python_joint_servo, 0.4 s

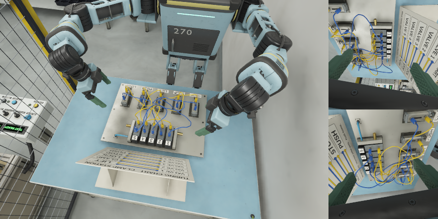R joints 111 54 -84 77 112 -94 -73, 534 -332 290, -7 38 -92, -99 -15 1, 110. L joints 116 10 -81 41 109 -95 -70, 619 75 339, -9 -37 -93, 97 -25 1, 110. Torso joints 475. Base. Camera 943 -26 911, -51 -7 -86, -15 99 1
right.servo_j([1.943, 0.934, -1.464, 1.337, 1.958, -1.641, -1.268])
right.gripper.move(0.110)
left.servo_j([2.018, 0.174, -1.419, 0.708, 1.903, -1.666, -1.227])
left.gripper.move(0.110)
torso.move(0.475)
base.move(0.000, 0.000, 0.000)

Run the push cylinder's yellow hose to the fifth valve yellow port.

right.servo_j([2.001, 0.993, -1.439, 1.305, 1.924, -1.744, -1.278])
left.servo_j([2.018, 0.173, -1.419, 0.706, 1.903, -1.667, -1.228])
